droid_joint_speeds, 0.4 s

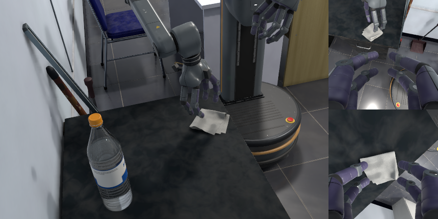R joints -17 108 6 97 -65 72 57, 553 -428 71, 5 16 -99, -64 77 9, 70, tips 22 -44 176, 22 44 176, -22 44 176, -22 -45 176. L joints 98 32 -79 110 -80 66 -88, 446 -173 240, 12 -57 -82, -98 -20 0, 23, tips 22 21 176, 22 -21 176, -22 -21 176, -22 21 176. Torso joints 429. Camera 1479 -692 817, -78 11 -62, 21 97 -10

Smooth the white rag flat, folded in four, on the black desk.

[0.10, -0.01, -0.16, -0.01, 0.02, -0.21, 0.99, 0.54, 0.000, 0.000, 0.000, 0.000, 0.000, 0.000, 0.000, 0.000, 0.000, 0.000, 0.000, 0.000, 0.00, 0.00, 0.00, 0.00, 0.00, 0.00, 0.00, 0.85, 0.000, 0.000, 0.000, 0.000, 0.000, 0.000, 0.000, 0.000, 0.000, 0.000, 0.000, 0.000, 0.000]
